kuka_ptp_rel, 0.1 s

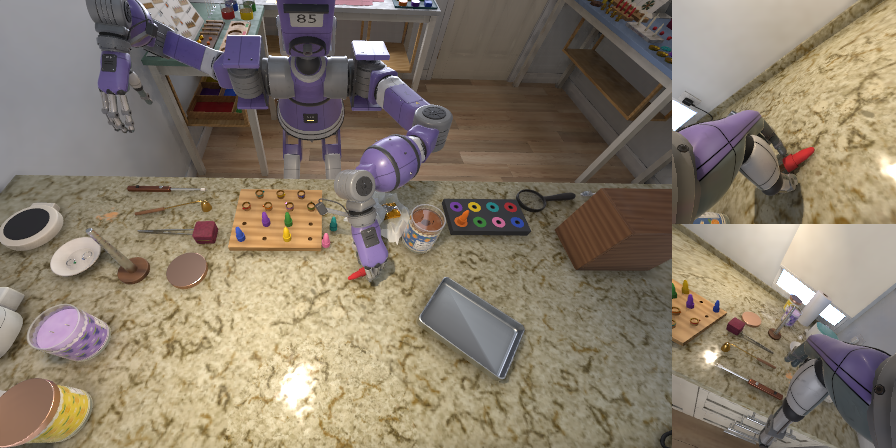R joints 110 119 -36 121 109 -86 18, 297 -437 207, 0 0 -100, 99 -12 0, 96, tips 15 -12 123, 21 106 124, 4 106 125, -13 107 122. L joints 129 28 -93 81 58 -83 73, 668 132 23, -1 8 -100, -95 -32 -1, 19, tips 15 -23 124, 15 -71 125, 7 -43 74, -10 -40 66. Torso joints 332. Base. Camera 1003 16 694, -57 6 -82, 5 100 4

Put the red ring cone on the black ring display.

R: PTP_REL {A1 -0.01, A2 -0.01, A3 0.00, A4 0.06, A5 -0.02, A6 0.02, A7 0.06}
L: PTP_REL {A1 0.21, A2 -4.65, A3 -2.01, A4 -4.89, A5 -0.51, A6 -3.03, A7 -3.86}
L: GRIP(19.2)
